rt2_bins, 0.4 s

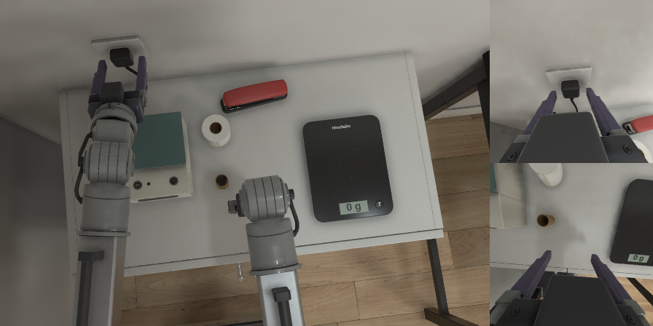R 637 -156 100, 0 0 -100, 0 -100 0, 80. L 912 59 204, 83 -1 -56, -1 -100 0, 60. Camera 597 -116 1025, 14 -3 -99, -12 -99 1

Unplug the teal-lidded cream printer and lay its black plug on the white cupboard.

0 128 128 128 128 128 128 0 134 127 128 128 128 128 89
